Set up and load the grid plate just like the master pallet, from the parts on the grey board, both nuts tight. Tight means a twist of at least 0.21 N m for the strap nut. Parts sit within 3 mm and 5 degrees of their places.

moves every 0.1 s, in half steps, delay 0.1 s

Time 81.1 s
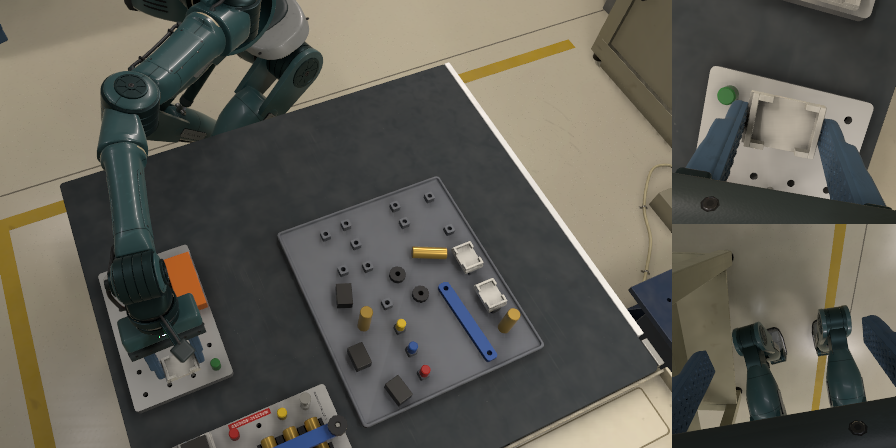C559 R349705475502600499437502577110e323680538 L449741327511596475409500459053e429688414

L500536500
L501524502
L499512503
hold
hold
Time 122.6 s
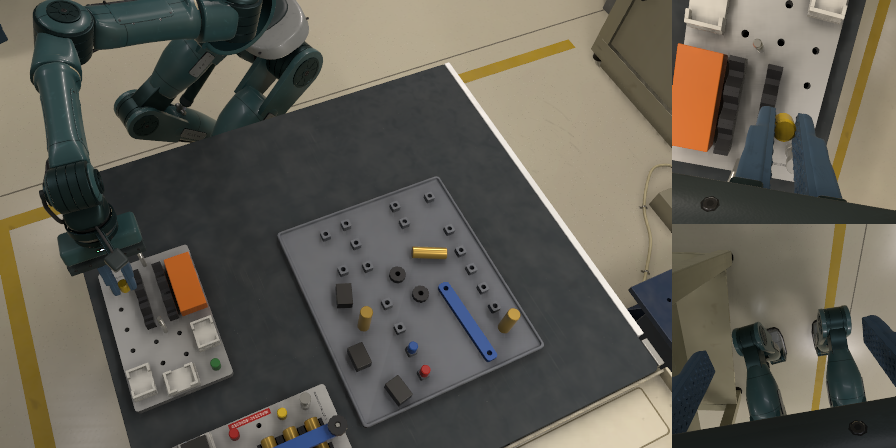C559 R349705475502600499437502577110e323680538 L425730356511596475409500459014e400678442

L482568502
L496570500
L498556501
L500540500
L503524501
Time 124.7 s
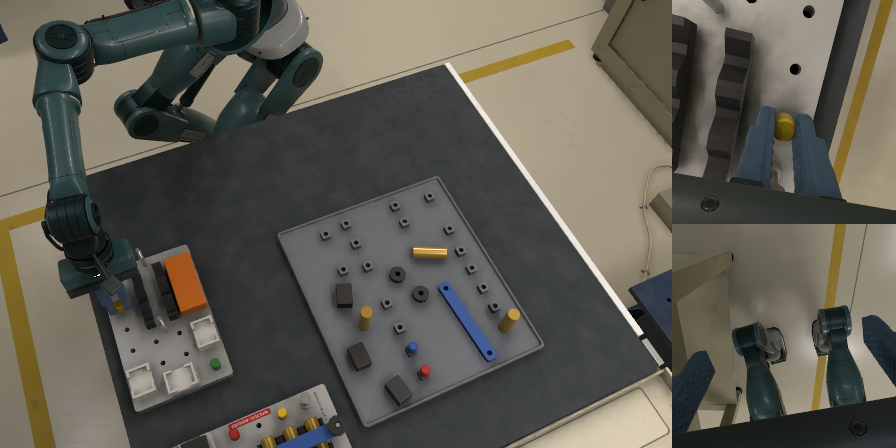C559 R349705475502600499437502577110e323680538 L419752357510596475409499459014e397689442

L500504500
hold
hold
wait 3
L500500500500500500514
L500500500500500500512
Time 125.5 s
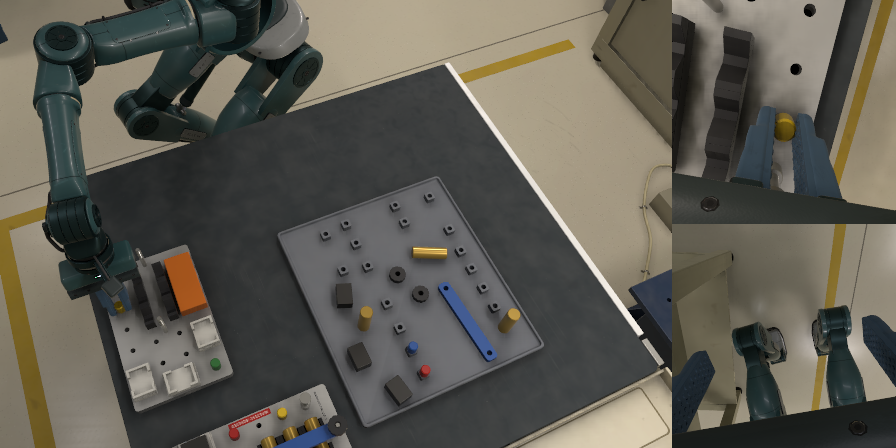C559 R349705475502600499437502577110e323680538 L419752357511596475409500459014e397689442

hold
hold
hold
hold
L500490500500500500503
L500480500
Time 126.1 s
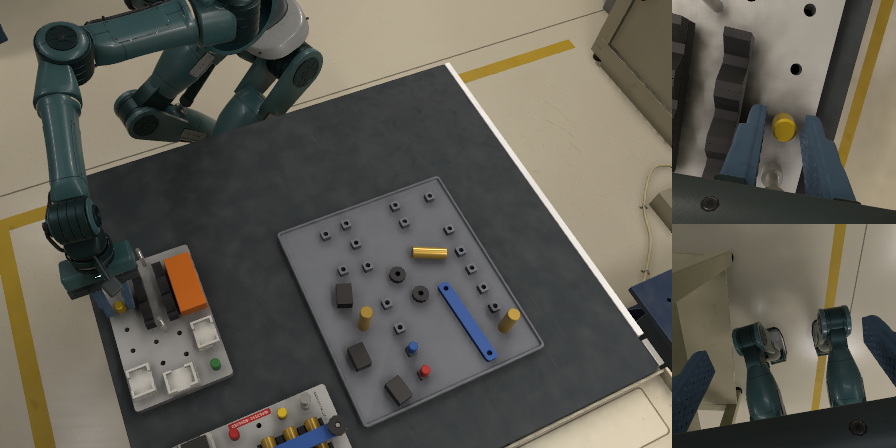C559 R349705475502600499437502577110e323680538 L419752357511596475409500459026e397689442

L501464502
L501452502
L501438502e506464506
L504430500
L521436496499500498500
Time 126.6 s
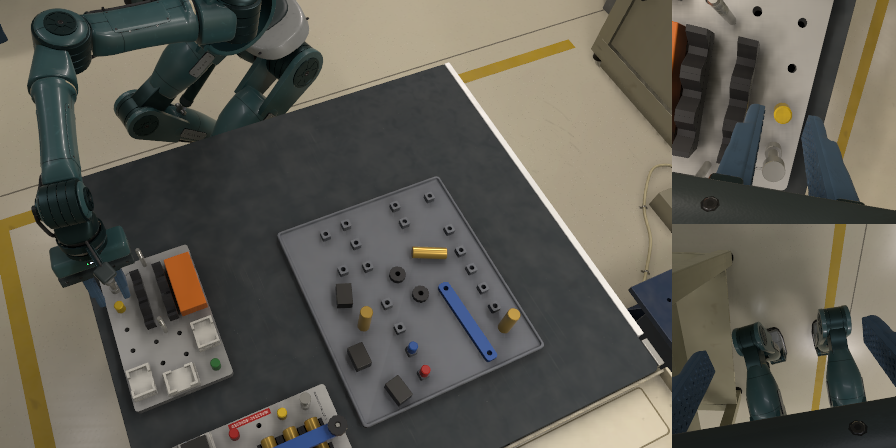C559 R349705475502600499437502577110e323680538 L419739357510596475409499460029e397683443

L540450489496500498500
L560474483496500498500
L573492480496500498500
L577500480494500499500
L578500482494500499500
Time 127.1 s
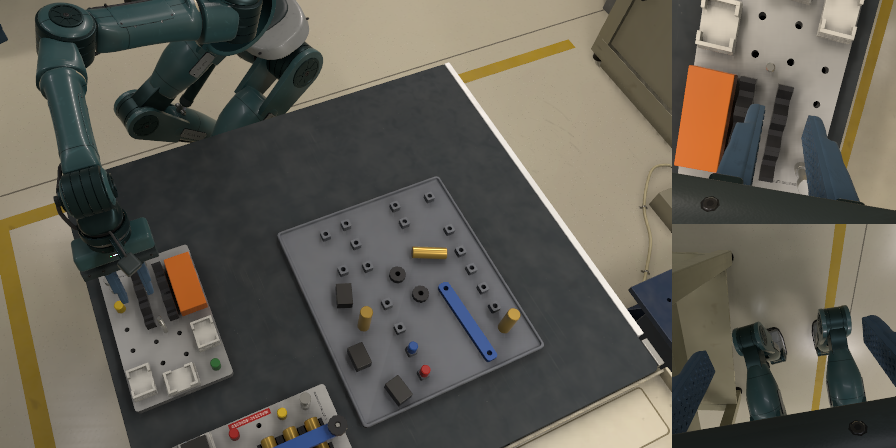C559 R349705475502600499437502577110e323680538 L434731354512595472409500460029e401678440

L578498482493500497500
L577500480493500497500
L578500482494500499500
L578498482496500498500
L575496481495500496500
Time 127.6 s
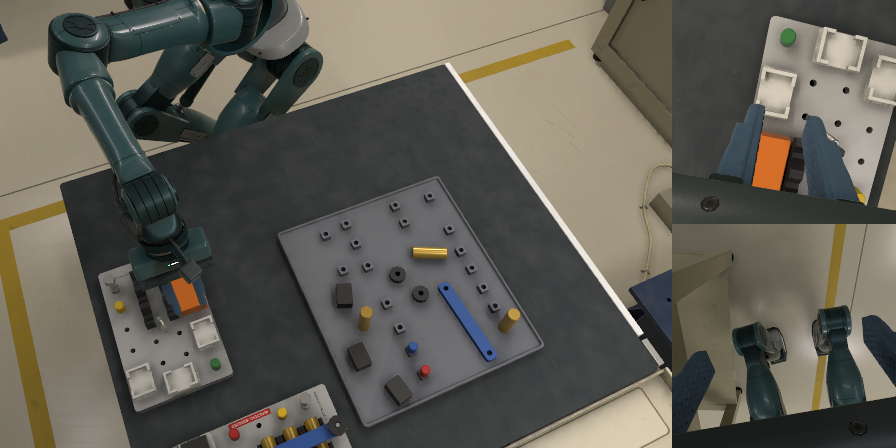C559 R349705475502600499437502577110e323680538 L455731349514593467408499460029e409676432

L573498480493500497500
L574498482494500499500
L577500483494500499500
L579500483493500497500e544490472
L578500484493500497500
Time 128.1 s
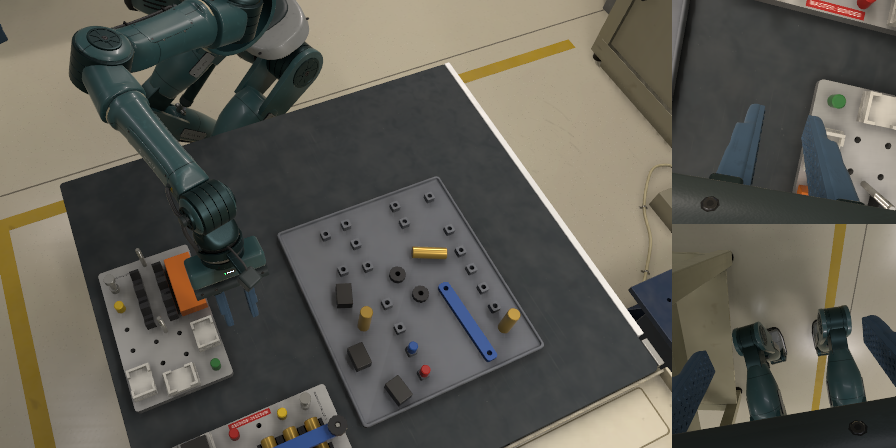C559 R349705475502600499437502577110e323680538 L476730345516591463408499460029e419674424

L577498483493500497500
L577500480
L577502480496498498500
L575502481493500497500
L575502481493500497500
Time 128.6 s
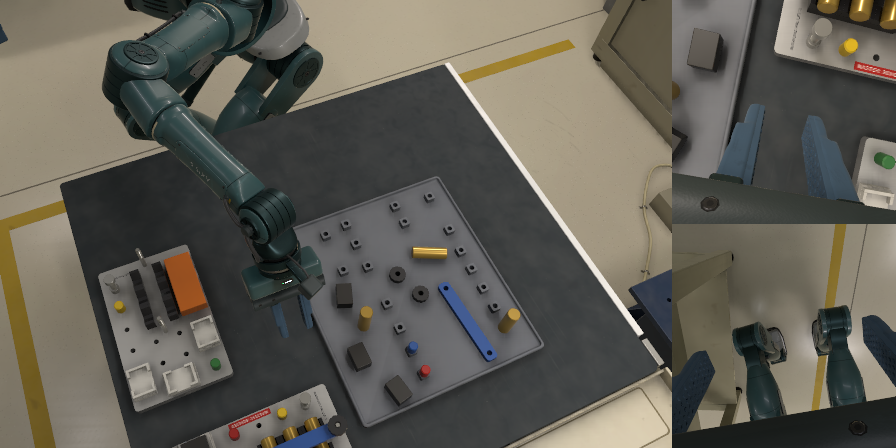C559 R349705475502600499437502577110e323680538 L497730340518589459409500459029e433673416

L577500483493500497500
L576500486493500497500
L576500486493500497500
L575500484494500499500
L575500484494500499500
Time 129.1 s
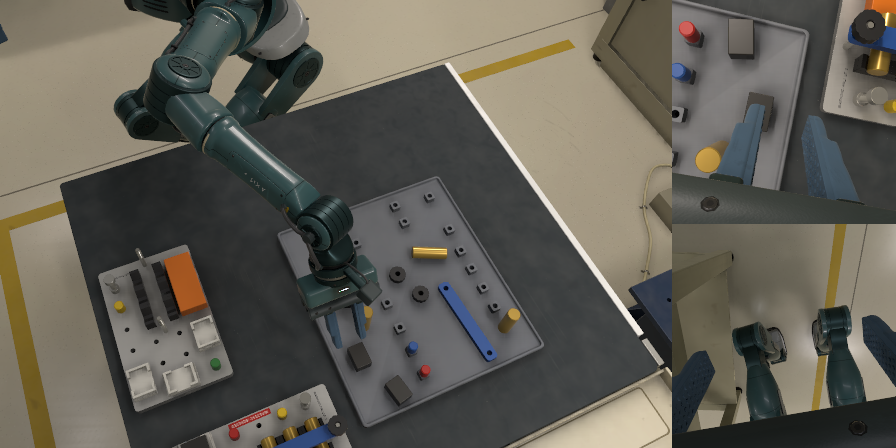C559 R349705475502600499437502577110e323680538 L518731336520586454408500460029e449674411

L577498483493500497500
L578496482493500497500
L577498483493500497500
L573504485493500497500
L564522486
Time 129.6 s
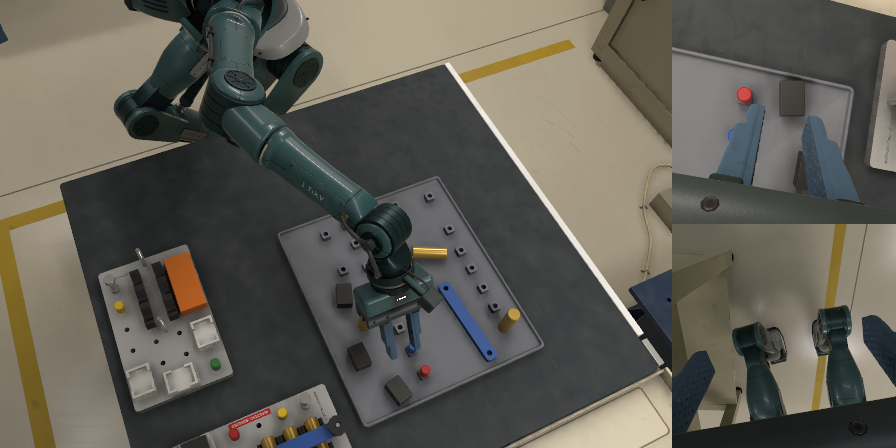C559 R349705475502600499437502577110e323680538 L539730332522583449408500460029e469679409

L552542489496500498500
L531552493
L511548495
L503538498
L500524500
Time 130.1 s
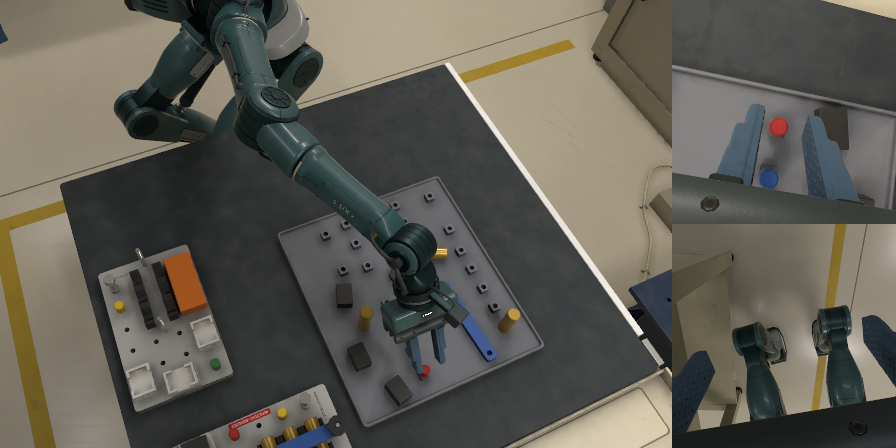C559 R349705475502600499437502577110e323680538 L549741330523582448408500460029e481687409

L500512500
hold
hold
hold
L500502500500500500497
L500506500500500500507
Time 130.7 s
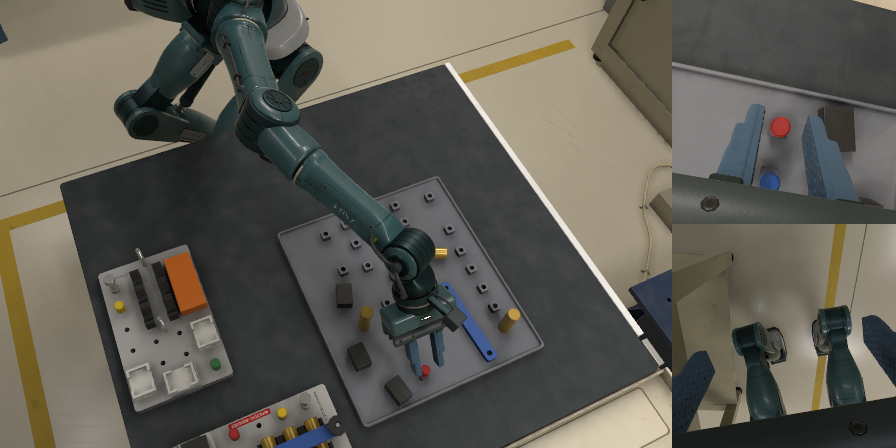C559 R349705475502600499437502577110e323680538 L549744330523582448408500460029e481688409

L500510500
L500514500
L502516499
L502518499
L502518499
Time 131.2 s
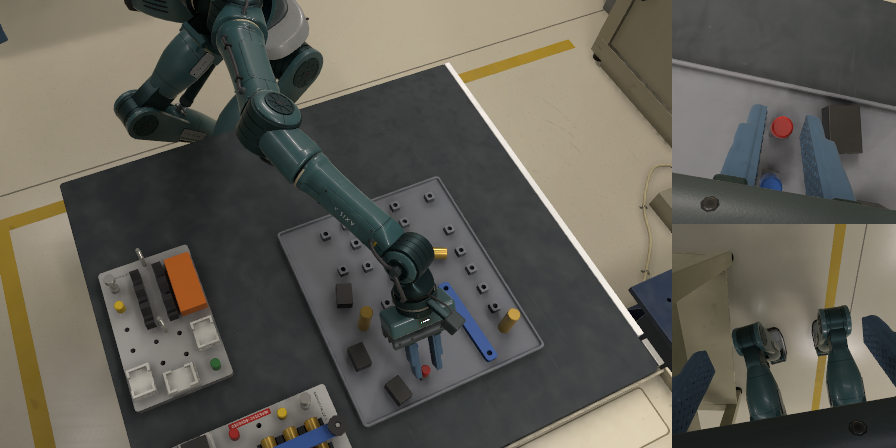C559 R349705475502600499437502577110e323680538 L549747329523582448408500460026e482690409

L500516500
L500512500
L500508500
hold
hold
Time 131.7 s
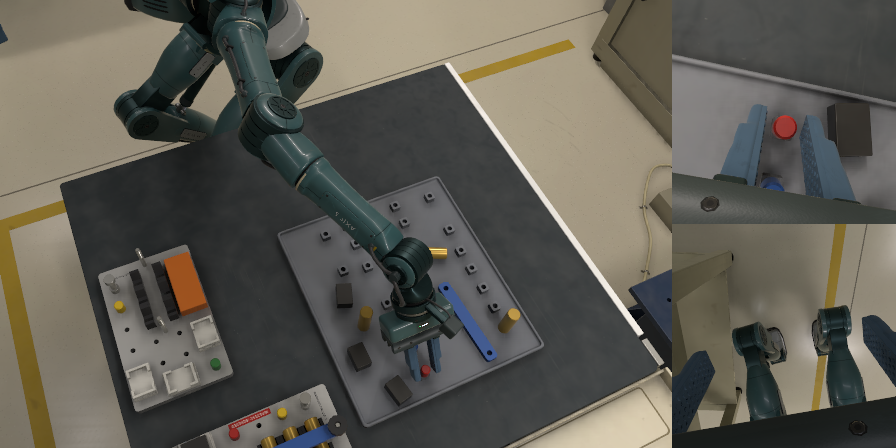C559 R349705475502600499437502577110e323680538 L549751329523582448408500460026e483692408

hold
L500500500500500500474
hold
hold
hold
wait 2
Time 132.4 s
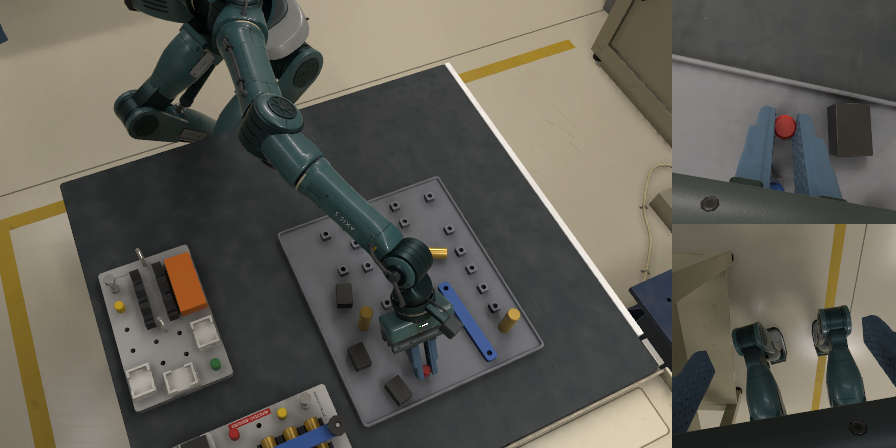C559 R349705475502600499437502577110e323680538 L549751329523582448408500460014e483692408

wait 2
L500490500
L500480500
L500464500
L499450498
L497436499
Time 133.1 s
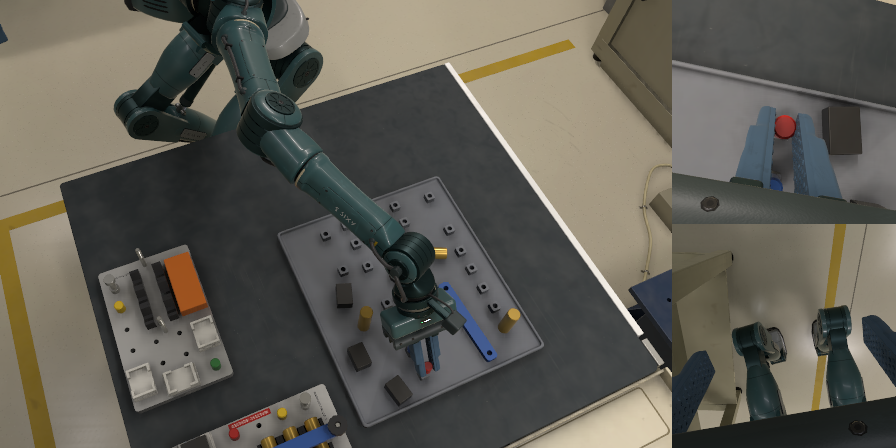C559 R349705475502600499437502577110e323680538 L549745329523582448408500460014e482690409

L491428501
L473434503
L452448502
L433470502500500500500
L422490507
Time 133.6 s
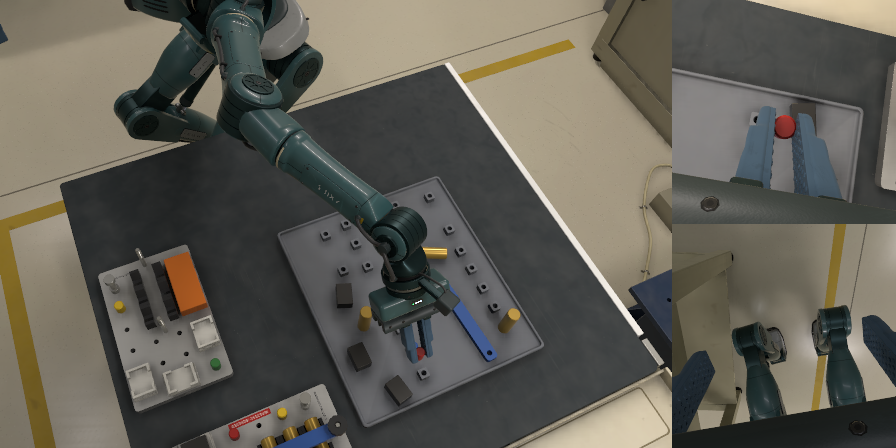C559 R349705475502600499437502577110e323680538 L541728329523582447408500460014e475681409

L419500510
L419502510
L419504510
L420502508
L420500508
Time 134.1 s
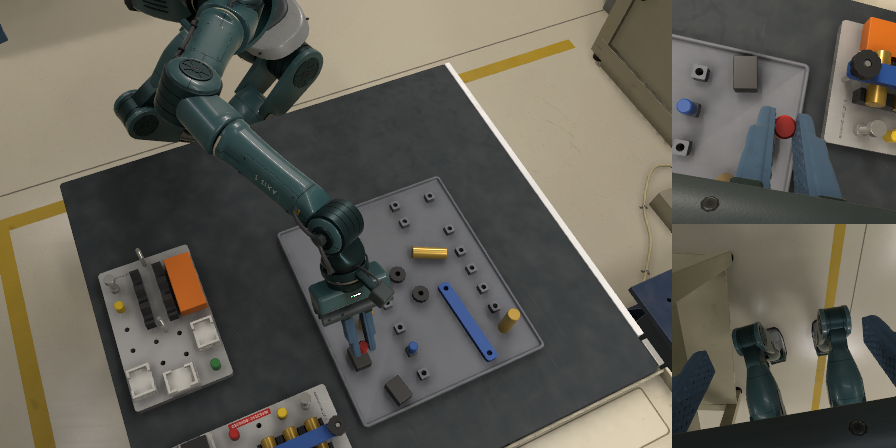C559 R349705475502600499437502577110e323680538 L519728332523582447408500460014e453675410

L421500505
L418498504
L418498504
L419500506
L420502508
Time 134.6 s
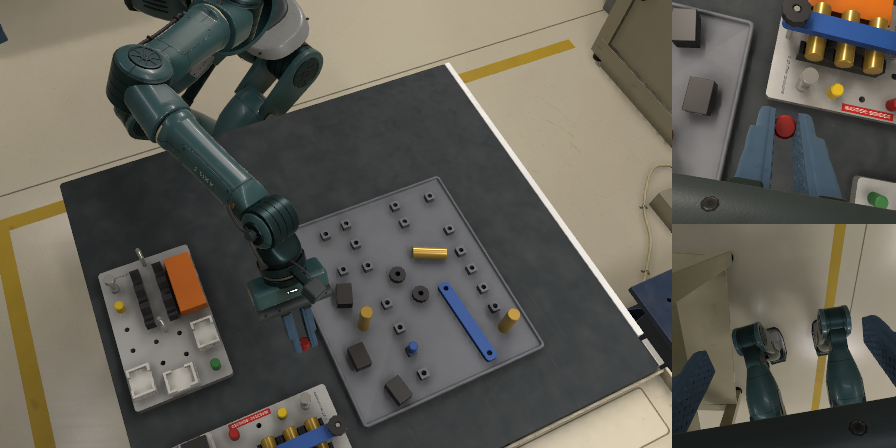C559 R349705475502600499437502577110e323680538 L497728333523582447408500460014e435674415

L420500508
L419498506
L418500509
L419502510
L420502508
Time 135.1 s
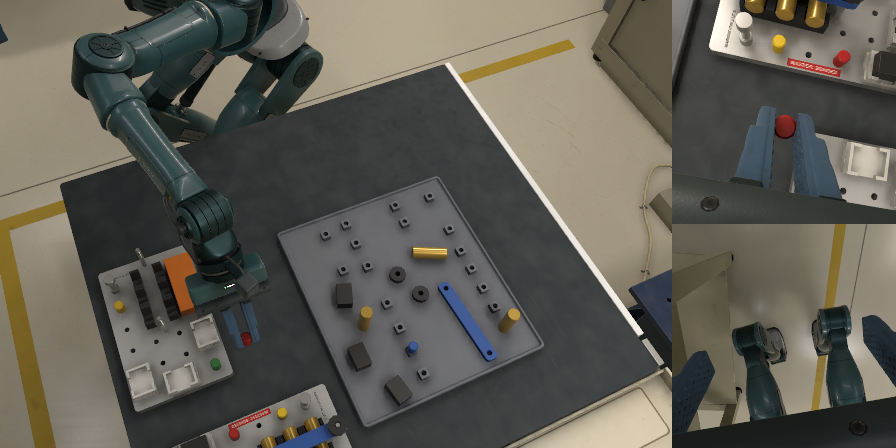C559 R349705475502600499437502577110e323680538 L474728335523582447408500460014e419676422

L420502508
L417500507
L415498508
L418498509
L421498509
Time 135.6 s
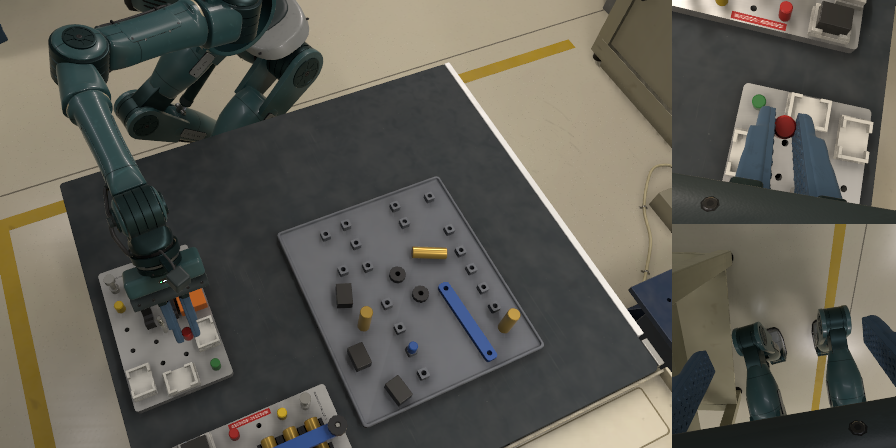C559 R349705475502600499437502577110e323680538 L452728336523582448408500460014e408680431

L420498508
L419502506
L422512504
L431526503
L459550502
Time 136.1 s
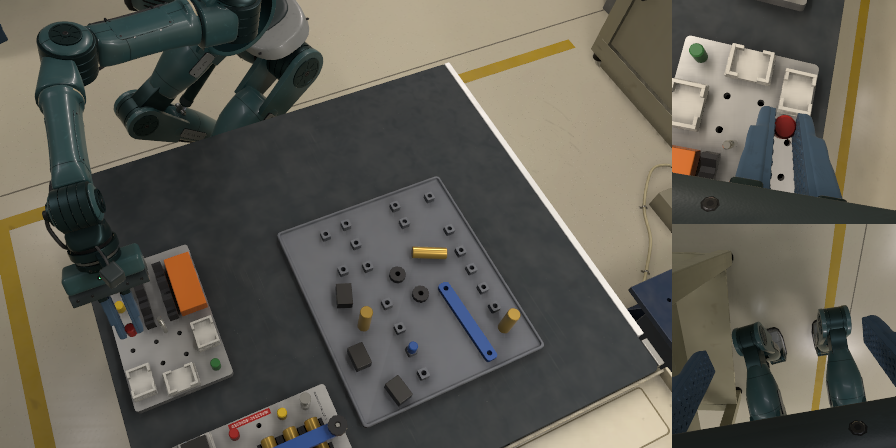C559 R349705475502600499437502577110e323680538 L430730338523582448408500460014e400685438

L485570502
L498570501e497526499
L500556500
L500538500
L502526499
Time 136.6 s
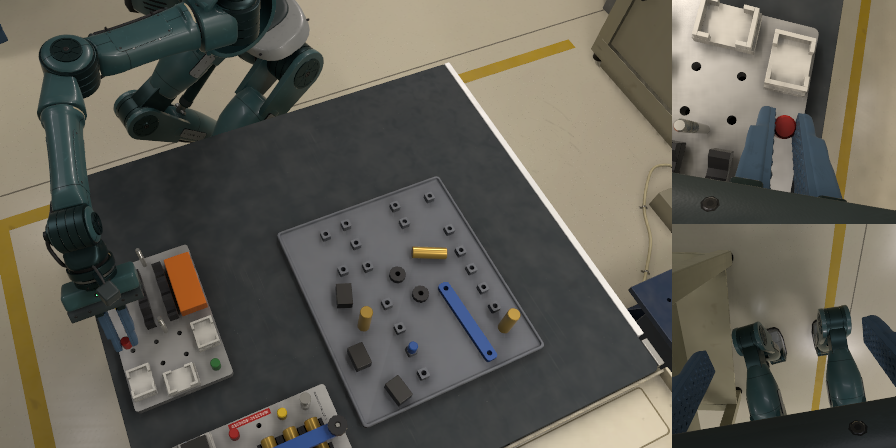C559 R349705475502600499437502577110e323680538 L427746338523582448408500460014e398693439

L502514499
L500504500
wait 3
L501500502
L501502502
L500506500
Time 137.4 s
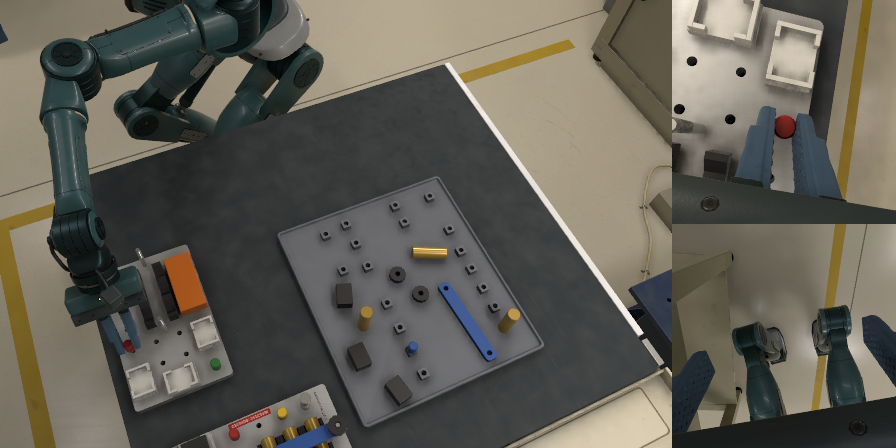C559 R349705475502600499437502577110e323680537 L427748338523582448408500460014e398695439

L500508500
L501506502
L501506502
L500508500
L498510501
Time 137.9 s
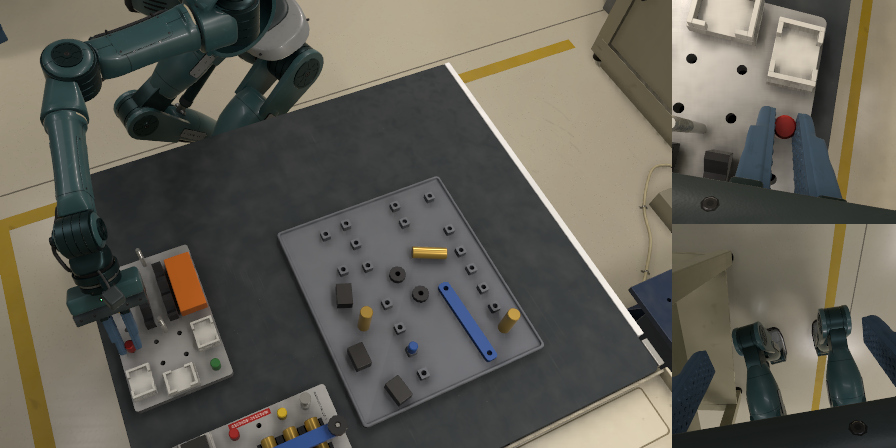C559 R349705475502600499437502577110e323680537 L427749338523582447408500460014e398696439

L498508501
L498506501
L498506501
L498506501
hold
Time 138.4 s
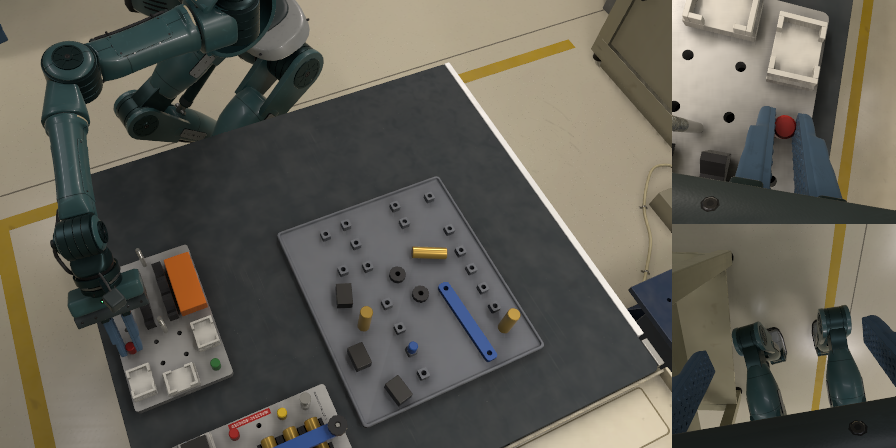C559 R349705475502600499437502577110e323680537 L427751338523582447408500460014e398697439

hold
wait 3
L500500500501500502514
L500500500501500502512
hold
hold
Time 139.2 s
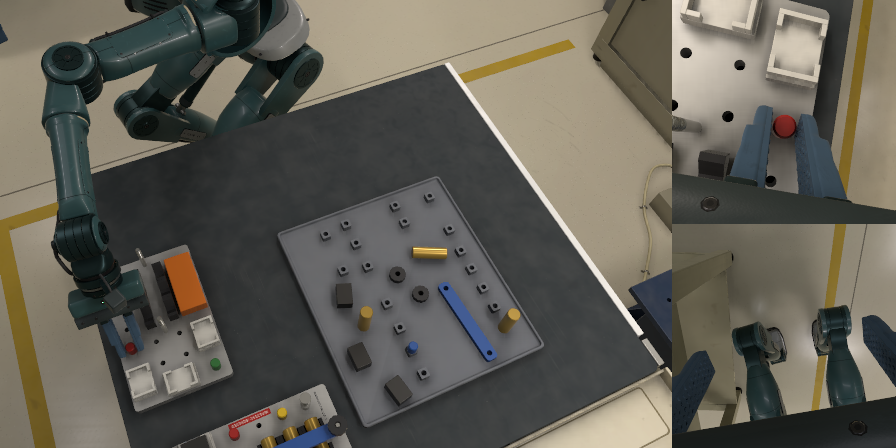C559 R349705475502600499437502577110e323680538 L427752338522582448408499460023e398697438

hold
hold
L500490500500500500504
L501478502
L500464500
L499450498
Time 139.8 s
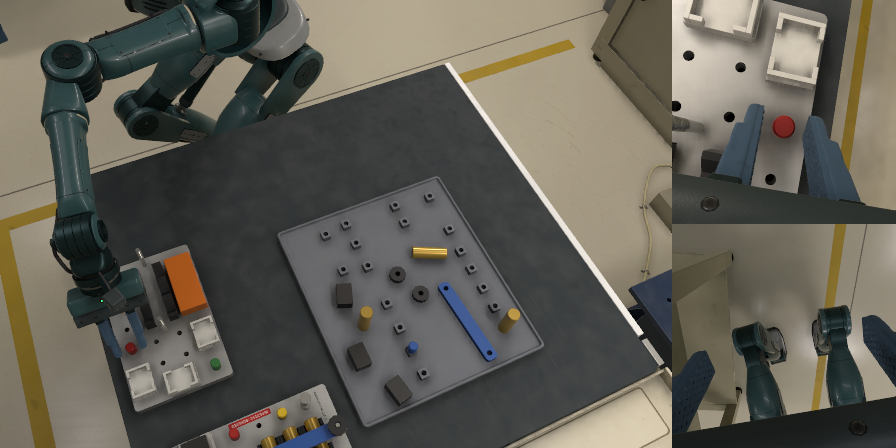C559 R349705475502600499437502577110e323680537 L427750338522582448408499460030e398695439

L499436498
L500426500
L512430504500496500500
L528446511501494502500
L549470519503488505500
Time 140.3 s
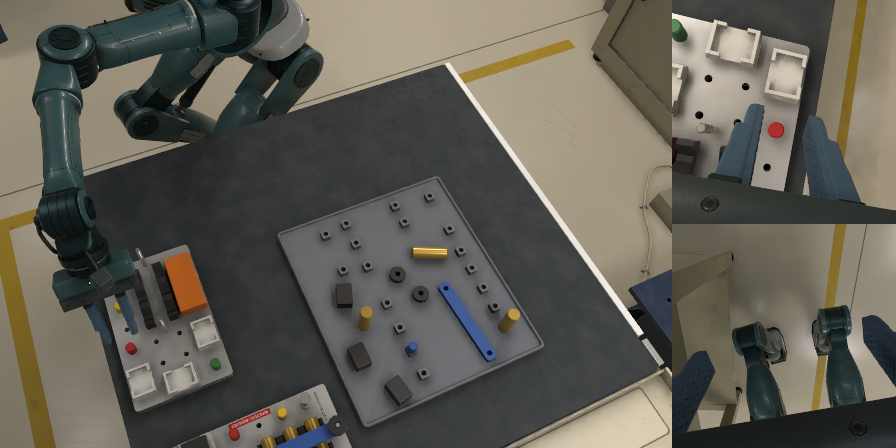C559 R349705475502600499437502577110e323680537 L427733339523582448409499459030e399688439

L567492524507482507500
L574500527508480509500
L575502529505482508500
L575502529505482508500
L575504526507482507500
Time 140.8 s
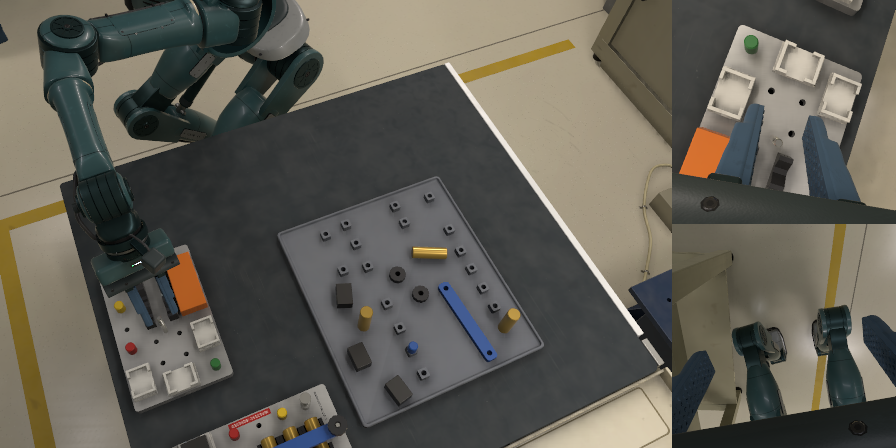C559 R349705475502600499437502577110e323680537 L444729345524586455416495446030e402682438

L574502524505482508500e523476481
L575500526505480508500
L575500526507480507500
L576502528507482507500
L575502529505482508500
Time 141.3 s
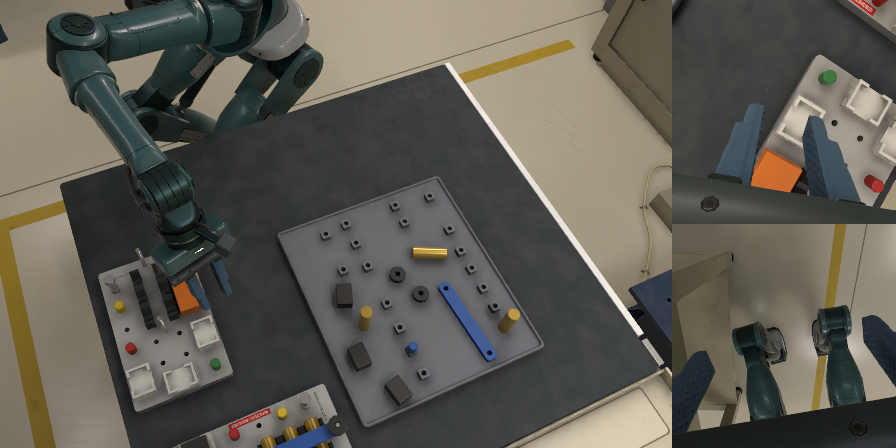C559 R349705475502600499437502577110e323680538 L465729353524590464428492431030e408676433

L574498527505482508500
L575500526507482507500
L574502524507480507500
L573502525505480508500
L573500525505482508500
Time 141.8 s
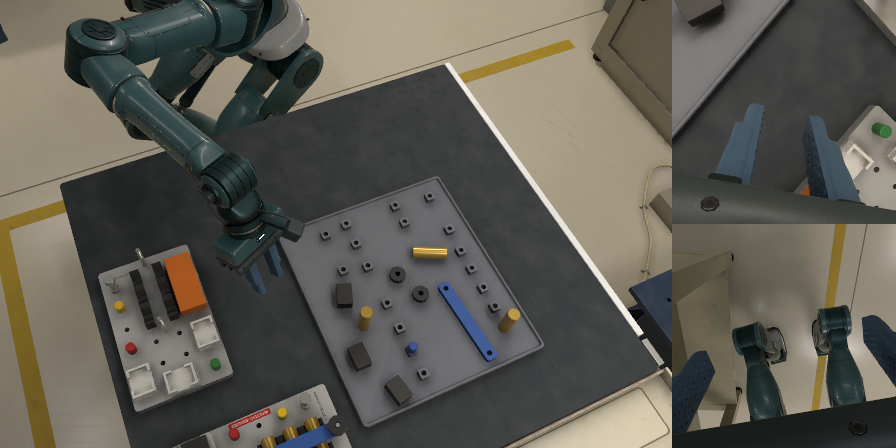C559 R349705475502600499437502577110e323680538 L485730361522594474441491419030e418672425

L572500528505482508500
L572500528505482508500
L574500527505482508500
L575500526507482507500
L576500528507480507500
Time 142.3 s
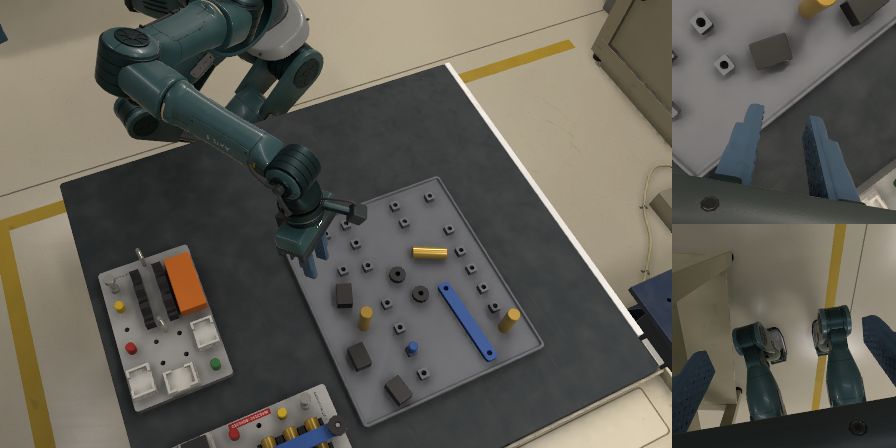C559 R349705475502600499437502577110e323680538 L505730369518597482457491410030e432669418

L574500527505480508500
L572502528505482508500
L574502527505482508500
L573500525505482508500
L572500528507482507500
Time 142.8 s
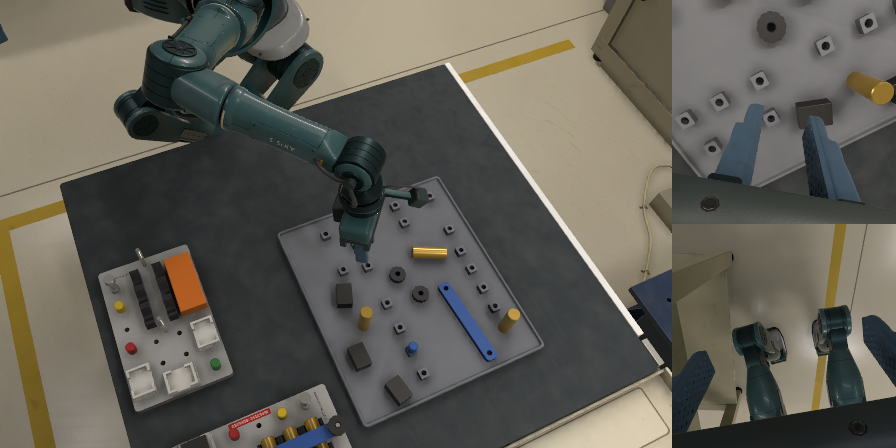C559 R349705475502600499437502577110e323680538 L525730377512599490474493404030e451669413

L572500528506482506500
L571502526504480507500
L567504524505480508500
L563510522506480510500
L557524519504484507500
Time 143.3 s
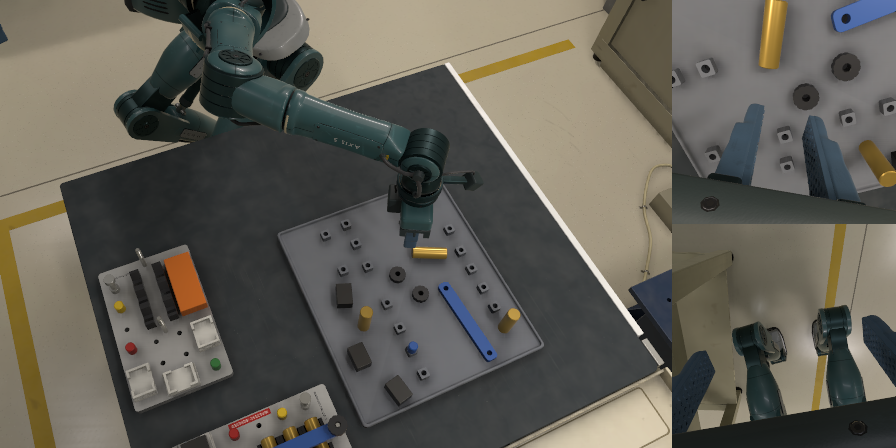C559 R349705475502600499437502577110e323680538 L544730385505600497493497400030e471672411

L548538517502492503500
L530546510
L511548503
L501538502
L499526503500498500500
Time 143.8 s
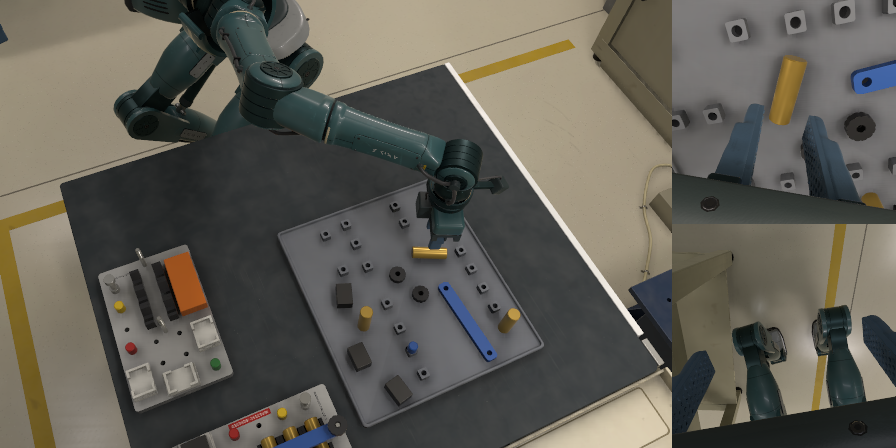C559 R349705475502600499437502577110e323680538 L554740388502600500500500400030e483678412

hold
L500504500
hold
hold
L500502500500502500505
L499506498
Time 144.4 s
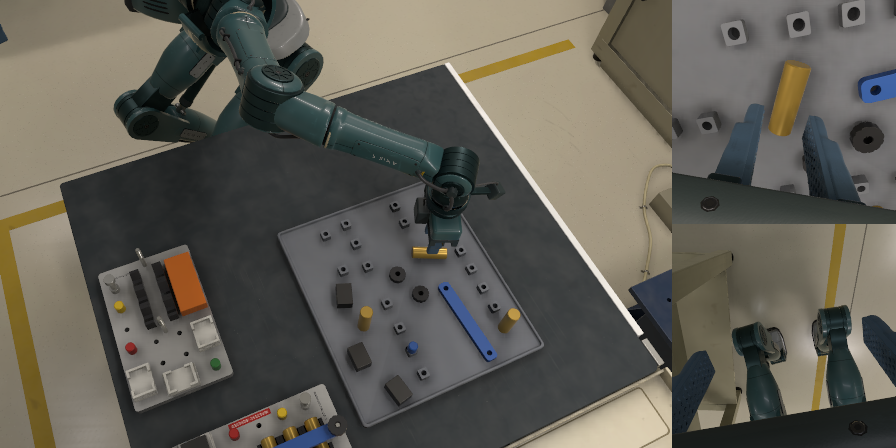C559 R349705475502600499437502577110e323680538 L554744388502600500501500400030e483679412

L501512497
L501516497
L499522498500502500500
L499524498
L501524497500502500500
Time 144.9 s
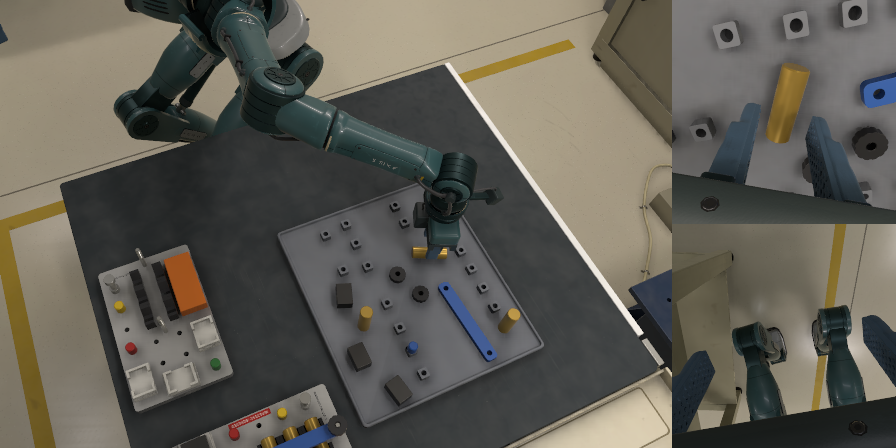C559 R349705475502600499437502577110e323680538 L554747388502600500500500400035e484680411

L501522497
L500520500
L500518500
L500514500
L500510500
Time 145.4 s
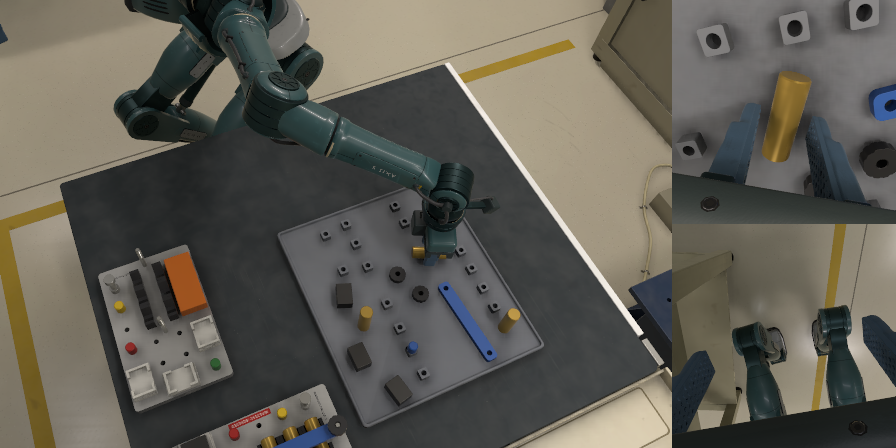C559 R349705475502600499437502577110e323680538 L554753388502600500499500400035e485682411

hold
hold
hold
L500500500500500500465
hold
hold
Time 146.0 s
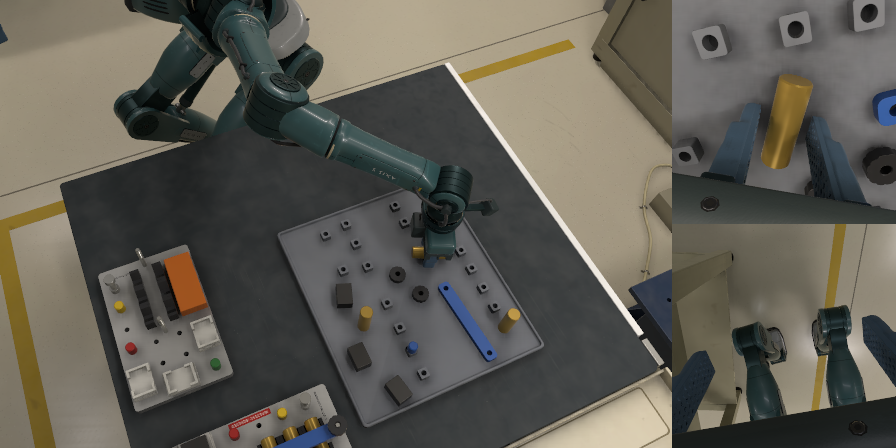C559 R349705475502600499437502577110e323680538 L554755388502600500499500400031e485682411

hold
hold
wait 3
L500490500
L500480500
L499464498
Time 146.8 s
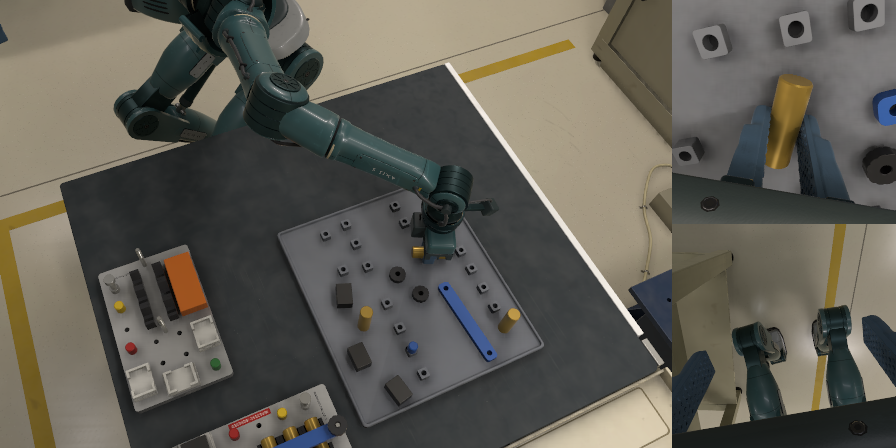C559 R349705475502600499437502577110e323680538 L554754388502600500499500400021e485682411

L496452498
L486442497
L469440496
L447460495500496500500
L432482493500490500500
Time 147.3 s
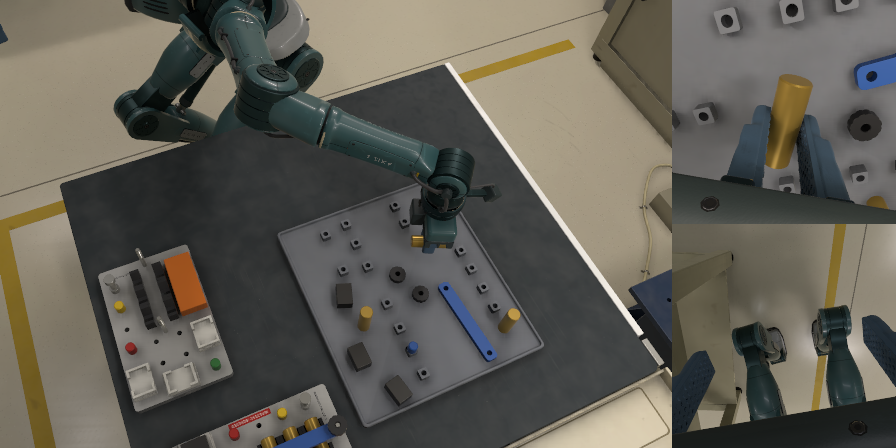C559 R349705475502600499437502577110e323680537 L550741387502600499499499400021e480677411

L425494490500488500500
L424494488500490500500
L423494489501492502500
L423496489501492502500
L423496487500492500500e436490511
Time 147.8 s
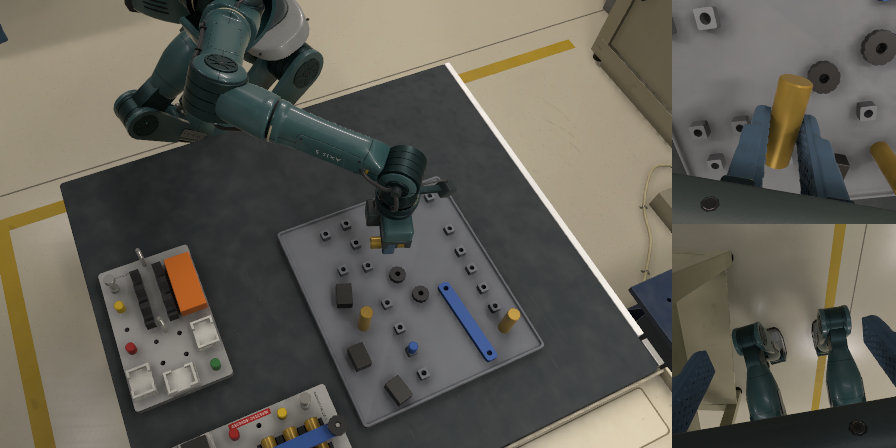C559 R349705475502600499437502577110e323680537 L530738384502600499508499400021e461673411

L423496487500492500500
L424496488500492500500
L423498489500492500500
L422498488501492502500
L423496487501490502500
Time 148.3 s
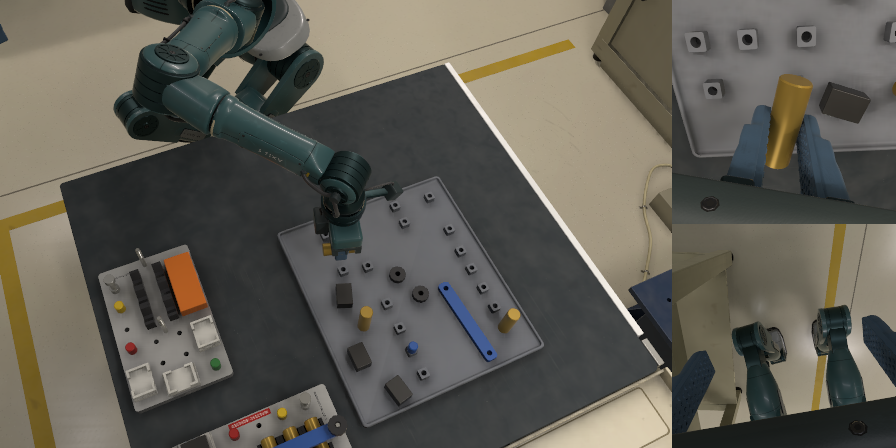C559 R349705475502600499437502577110e323680537 L509738380502600499515499401021e443671414

L426494487500490500500
L424494488500492500500
L424494488500492500500
L423498487500492500500
L422498488501492502500
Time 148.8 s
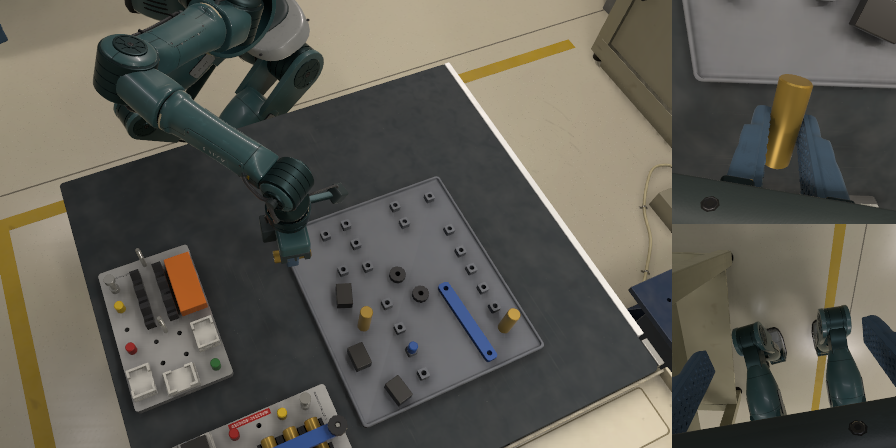C559 R349705475502600499437502577110e323681537 L488737376502600500524499403021e428673419

L420498489501492502500
L423496489500492500500e459502528
L423496489500492500500
L424496488500492500500
L424498488500490500500
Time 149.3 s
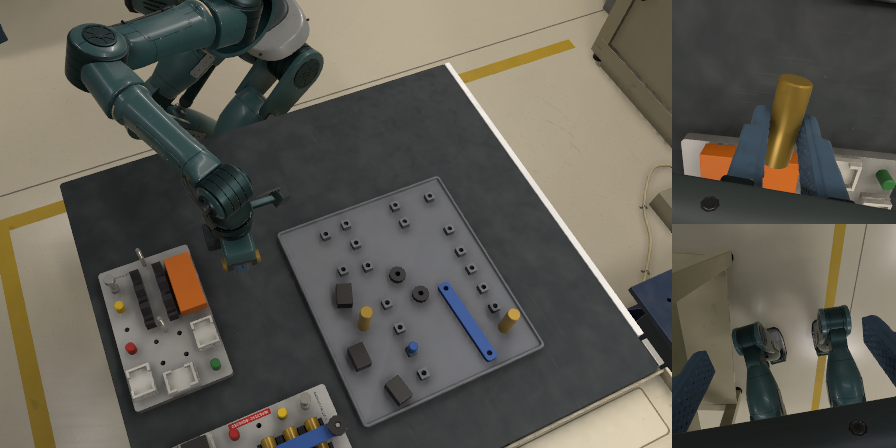C559 R349705475502600499437502577110e323680537 L467737373502600500531500405021e416675426

L422498488500490500500
L422498488500492500500
L423498487500494500500
L427502485500494500500
L429506481
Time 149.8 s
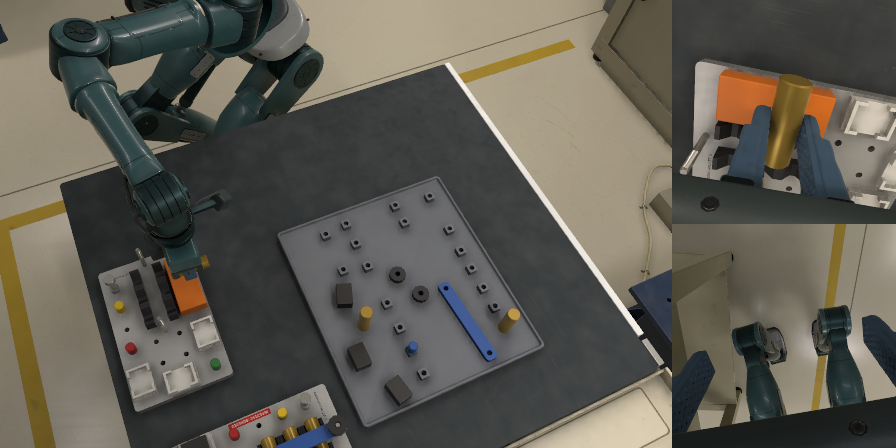C559 R349705475502600499437502577110e323680537 L446737369503600501539499408021e408678432

L432512479499498503500
L450524484
L472532489
L489530493
L496522498
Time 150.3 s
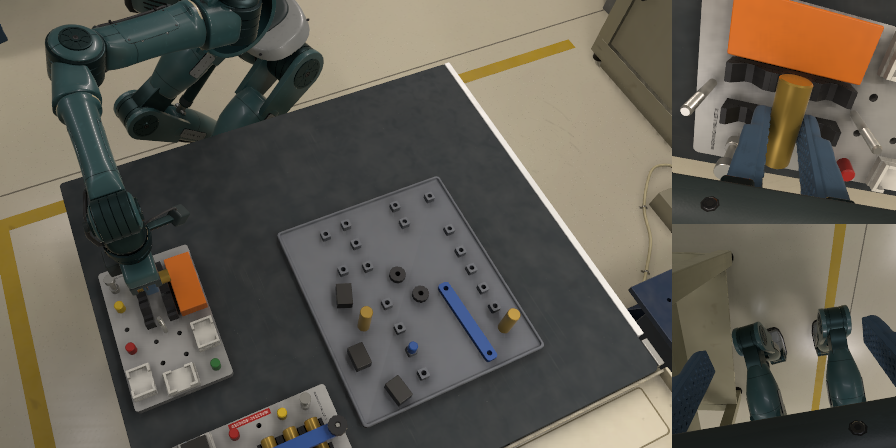C559 R349705475502600499437502577110e323680537 L431742364502600500541500409021e405683433

L500510500
hold
hold
L500500500
L502502499
L502504499
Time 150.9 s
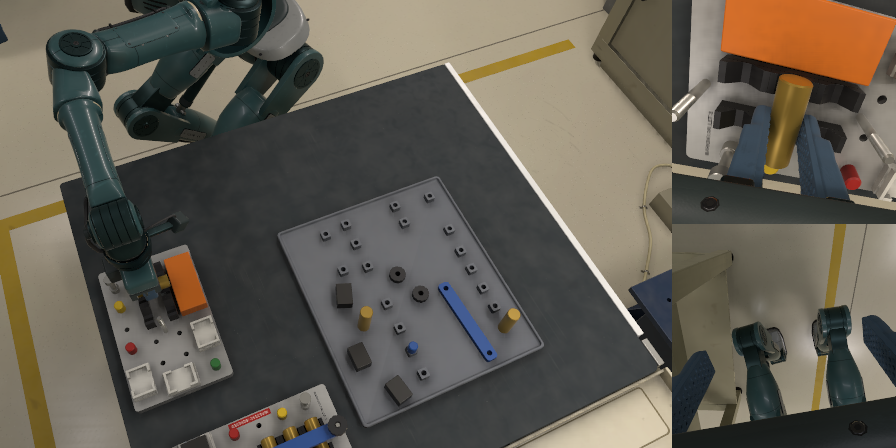C559 R349705475502600499437502577110e323680537 L430745364501600500541500409021e405685433

L502506499
L500506500
L500504500
hold
hold
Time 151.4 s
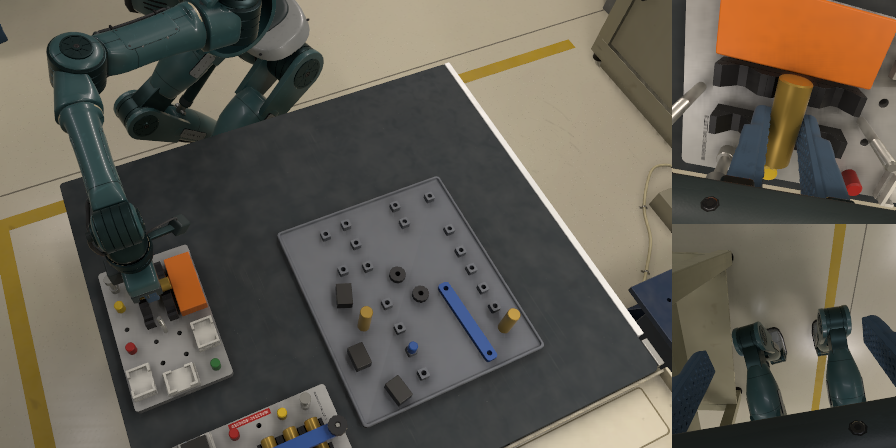C559 R349705475502600499437502577110e323680537 L430747364501600500541500409021e405686432

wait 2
L500500500
L500502500
L500504500
L500504500
L500504500
